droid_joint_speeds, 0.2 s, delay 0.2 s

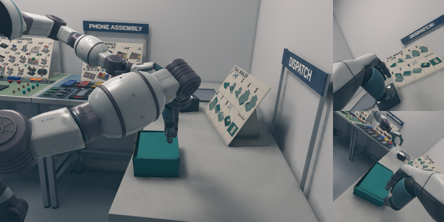R joints 78 33 -50 81 91 -84 -53, 765 -113 1018, 0 0 -100, -1 100 0, 21, tips 22 37 153, 30 79 155, 6 79 154. L joints 41 83 -48 115 -22 -38 112, 704 488 1018, 67 0 -75, -73 -17 -66, 36, tips 21 -30 153, 30 -86 155, 6 -87 155. Torso joints 515. Base. Camera 761 -1023 1447, -1 93 -36, 100 3 4

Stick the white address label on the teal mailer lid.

[0.00, 0.00, 0.00, 0.00, 0.00, 0.00, 0.00, 0.82, 0.000, 0.000, 0.000, 0.000, 0.000, 0.000, 0.000, 0.000, 0.000, -0.08, -0.29, 0.01, -0.37, -0.52, -0.30, 0.12, 0.70, 0.000, 0.000, 0.000, 0.000, 0.000, 0.000, 0.000, 0.000, 0.000, 0.000, 0.000, 0.000, 0.00]
